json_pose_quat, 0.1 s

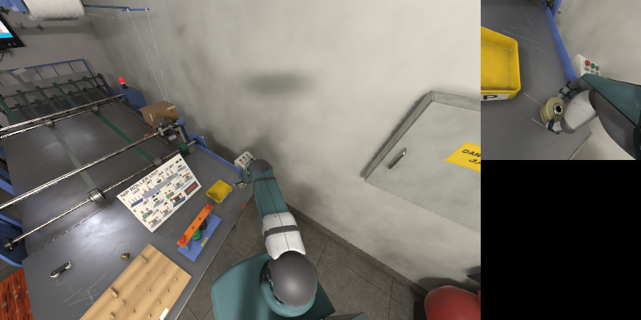R 715 -113 30, 0 0 -100, 98 -19 0, 48, tips 15 15 125, 24 78 126, 6 78 126. Base. Camera 18 146 993, 68 -24 -69, -33 -94 0
{"arm": {"position": [0.715, -0.113, 0.030], "rotation": [0.002, 0.771, 0.636, 0.001], "gripper": 0.048, "thumb": [0.015, 0.015, 0.125], "index": [0.024, 0.078, 0.126], "middle": [0.006, 0.078, 0.126]}, "base": [0.000, 0.000, 0.000]}

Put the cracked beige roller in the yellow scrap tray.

{"arm": {"position": [0.716, -0.112, 0.039], "gripper": 0.033, "thumb": [0.017, 0.036, 0.121], "index": [0.023, 0.066, 0.124], "middle": [0.006, 0.068, 0.123]}}
